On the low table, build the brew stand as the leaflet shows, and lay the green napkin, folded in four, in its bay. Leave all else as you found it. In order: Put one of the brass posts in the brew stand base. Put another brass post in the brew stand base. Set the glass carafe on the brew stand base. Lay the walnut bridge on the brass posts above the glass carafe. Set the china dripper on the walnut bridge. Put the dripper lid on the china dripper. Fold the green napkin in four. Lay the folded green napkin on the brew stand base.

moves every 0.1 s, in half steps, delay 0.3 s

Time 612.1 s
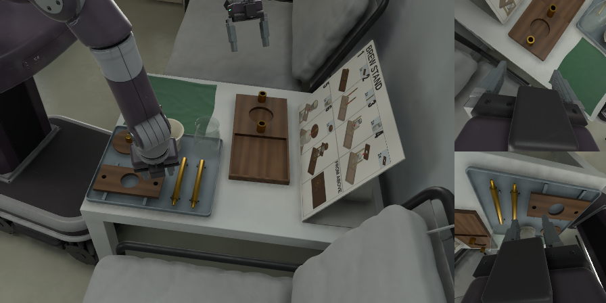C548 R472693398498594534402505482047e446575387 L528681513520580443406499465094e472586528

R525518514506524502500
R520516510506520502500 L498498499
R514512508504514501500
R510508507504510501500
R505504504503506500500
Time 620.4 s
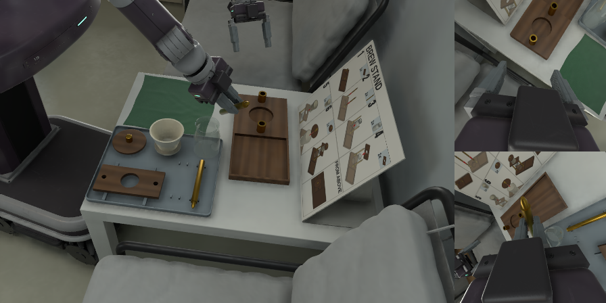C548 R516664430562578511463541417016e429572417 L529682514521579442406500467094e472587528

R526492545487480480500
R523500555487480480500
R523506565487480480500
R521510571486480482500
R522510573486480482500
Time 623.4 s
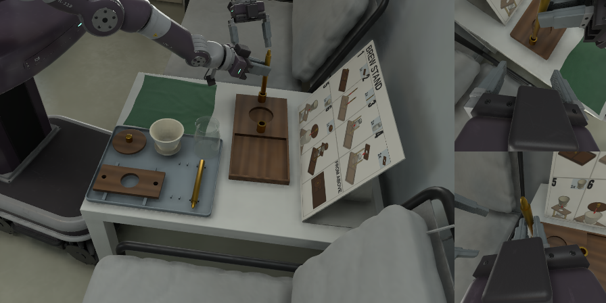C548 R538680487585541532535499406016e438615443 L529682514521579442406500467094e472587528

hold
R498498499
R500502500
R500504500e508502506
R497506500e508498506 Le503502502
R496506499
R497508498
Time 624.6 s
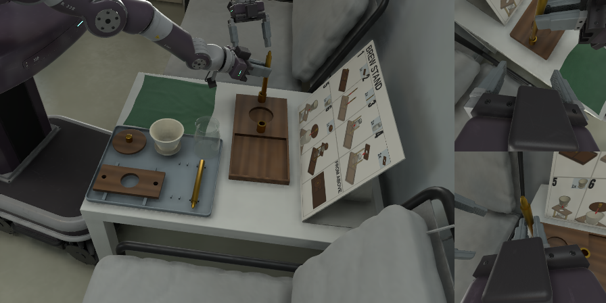C548 R539681487586539532535499406016e440617444 L529682514521579442406500467094e473587529

R492532497
hold
R491528496
hold
hold
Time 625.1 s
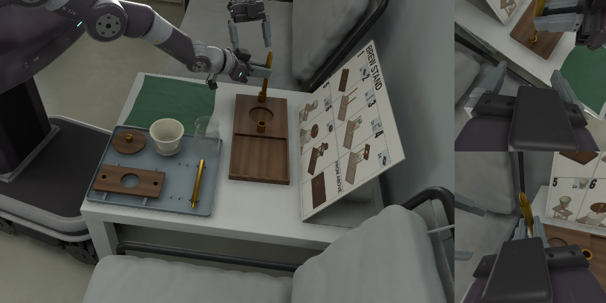C548 R540682488587537532535499406016e440620444 L529682514521579442406500467094e473587529

hold
R491520496
R491516496
R491510496
R491504496 L498498499
R494498495
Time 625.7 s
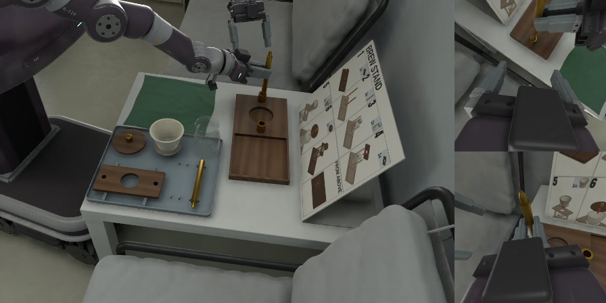C548 R539683488587538532535499406016e440619444 L529682514521579442406500467094e473587529

R495490496
R497482498
R497484498 L498496499500500500500
R498488499
hold
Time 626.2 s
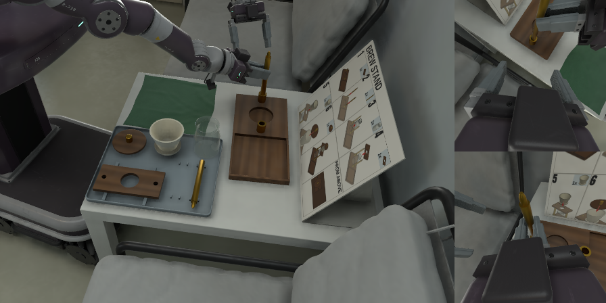C548 R539682487586541531535499406016e440616444 L529682514521579442406500467094e473587529

hold
R496496499
hold
R498496499
hold
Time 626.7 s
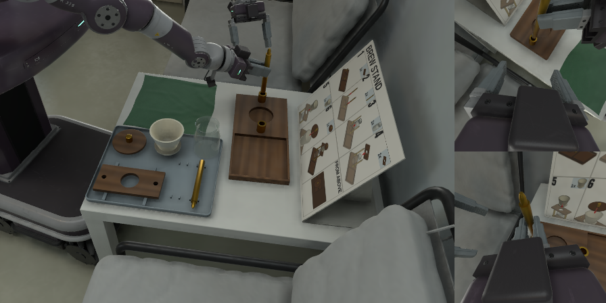C548 R538680487586541531535499406016e439614444 L529682514520579442406500467094e473587529

R500500500
R499502502
R499504502
R500502503
R499502502
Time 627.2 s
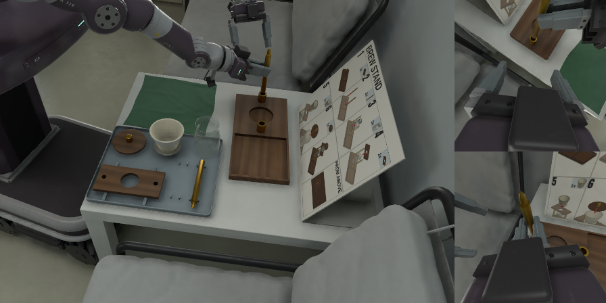C548 R538681487586541531535499406016e440615444 L529682514520579442406500467094e473587529

hold
hold
hold
hold
hold
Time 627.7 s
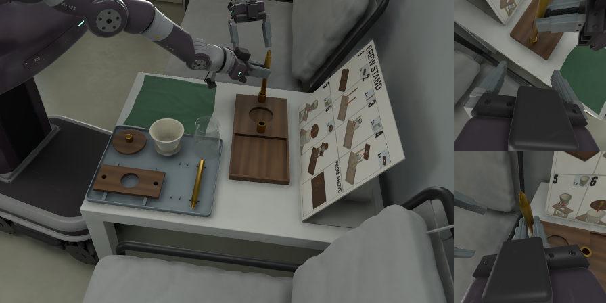C548 R539682488586541531535499406016e440617444 L529682514520579442406500467094e473587529

R497500498
R497502498
R497504498
hold
R498500499
R498498499
hold
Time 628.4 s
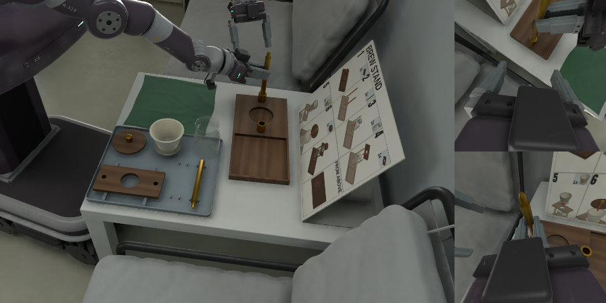C548 R538684487586541531535499406016e440618444 L529682514520579442406500467094e473587529

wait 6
R498500499
R498504499
R498506499
R497508498
R498506499
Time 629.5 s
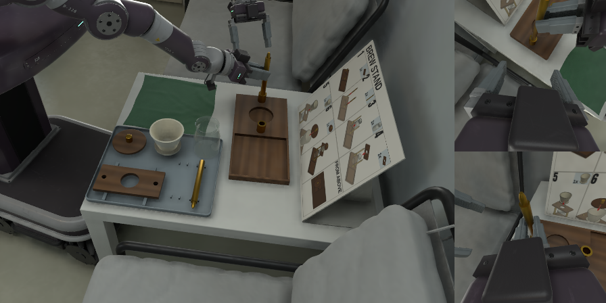C548 R539684487586541531535499406016e440619444 L529682514520579442406500467094e473587529

R498502499
R498500499
hold
hold
hold
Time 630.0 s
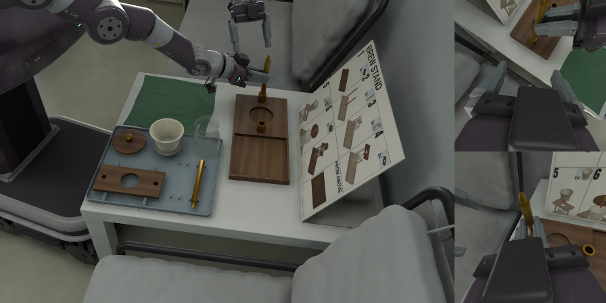C548 R539687487586541531535499406016e440621444 L529682514520579442406500467094e473587529

R498500499
R498504499
R498508499
R498510499
R497508498
R497502498
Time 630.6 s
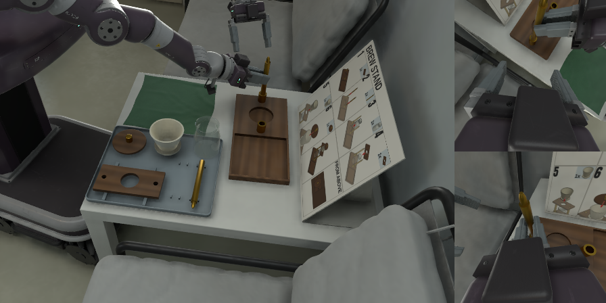C548 R539688487586541531535499406016e440623444 L529682514521579442406500467094e473587529

R498498499
hold
hold
R497500498
R496502499
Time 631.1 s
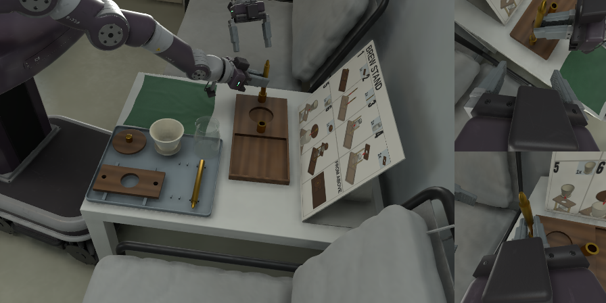C548 R539690487586541532535499406016e440625444 L529682514521579442406500467094e473587529

R497504500
R497504500
hold
hold
hold
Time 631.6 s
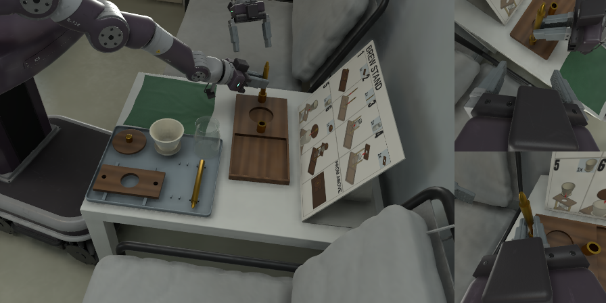C548 R539692487586541531535499406016e439626444 L529682514520579442406500467094e473587529

R498500499
R498502499
R498502499
R498506499
hold
hold
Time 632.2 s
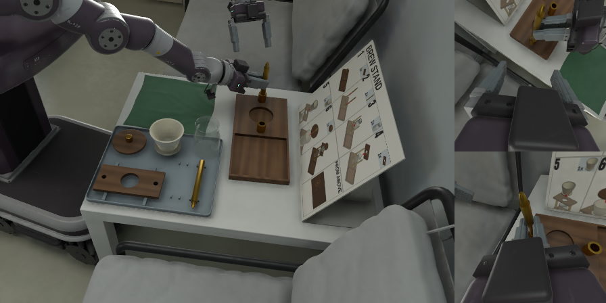C548 R539692487586541531535499406016e439627444 L529682514521579442406500467094e473587529

R498508499
R497510498
R497512498
R497514498
hold
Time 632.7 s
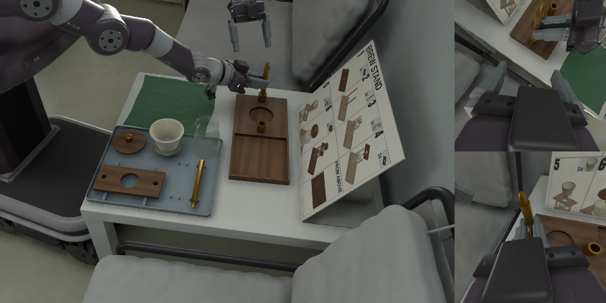C548 R539692487586540532535499406016e439628444 L529682514521579442406500467094e473587529

hold
R496512499
R496506499
R494500498
R494494498
R494492498
